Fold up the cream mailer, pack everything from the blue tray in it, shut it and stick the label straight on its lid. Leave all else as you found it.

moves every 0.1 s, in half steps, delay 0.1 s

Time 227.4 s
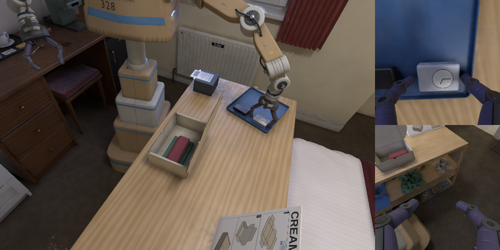C546 R378614427541571443416504445067t500458646i500541646e305548498 L604676430500600499575500433081t500550646i500452647e570575464

hold
hold
L501494506t500487500i500511500
L506492509
Lt500488500i500511500
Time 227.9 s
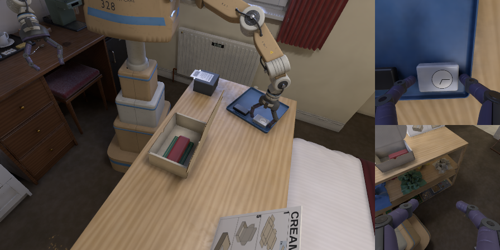C546 R378614427541571443416504445067t500458646i500541646e305548498 L605676431500600499575500434067t500541646i500458647e570574464

Lt500500499i500504500
Lt500494499i500514498
L499490502t500487498i500524496
L500460503t500483497i500525495
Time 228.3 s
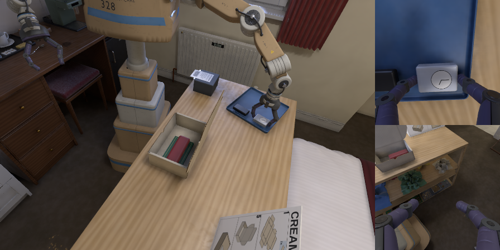C546 R378614427541571443416504445067t500458646i500541646e305548498 L605675431500600499575500434065t500542646i500460647e570574464

L498426503t500480497i500526495
L481410506500498500500
L460416508
L429440514502494501500
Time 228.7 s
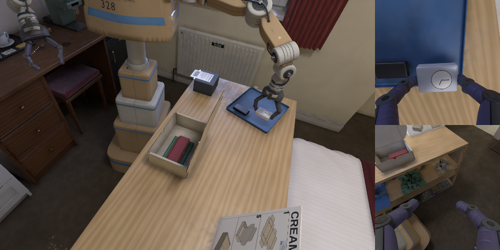C546 R378614428541571443416504445067t500458646i500541646e305548498 L602660432500600499575499434064t500541646i500460647e576564473

L405464516502492501500
L390478517500490500500
L391486516500490500500
L390488517500490503500
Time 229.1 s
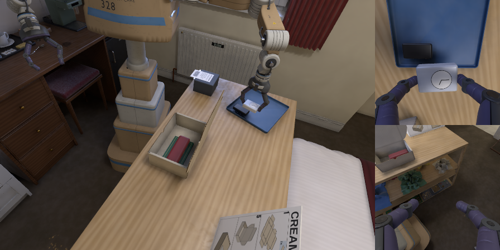C546 R378614427541571443416504445067t500458646i500541646e305548498 L582655435501600499579498439064t500541646i500460647e580562483

L387488518500490503500
L388488516500490503500
L389490515500490503500
L389492515500490503500
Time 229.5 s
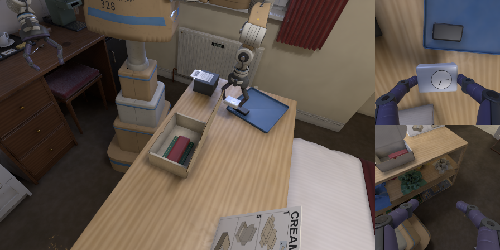C546 R378614427541571443416504445067t500458646i500541646e305548498 L559653437501600498584499445064t500541646i500460647e579562481

L389492515502490501500e482492446
L387490508500490503500e472488429
L391490494500488503500e463486417
L403494471502490501500
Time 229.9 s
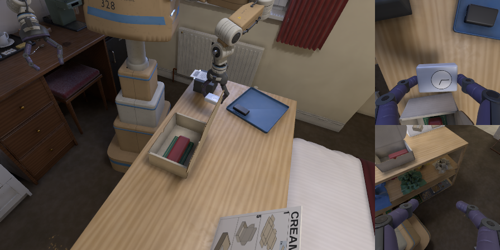C546 R378614427541571443416504445067t500458646i500541646e305548498 L536652438500600498587499452064t500541646i500460647e574560468

L416496443502490501500
L434498424500492503500
L449500413500494503500
L457500406499494502500
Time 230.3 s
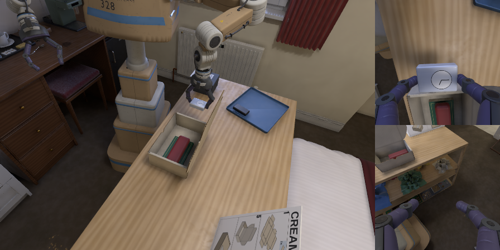C546 R378614427541571443416504445067t500458646i500541646e305548498 L522652423500600500590500457064t500540646i500460647e561559451

L459500402497494500500
L464502413498494499500e426500445
L470502428e435498454
L486498458497498500500
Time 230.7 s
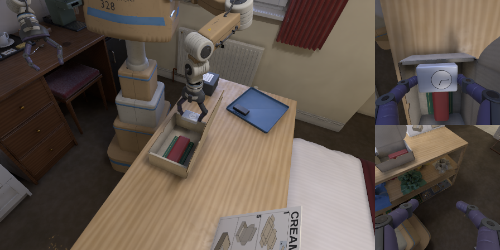C546 R378614427541571443416504445067t500458646i500541646e305549498 L514653405500600500592500460064t500540646i500460647e546559440

hold
hold
L500498503
hold
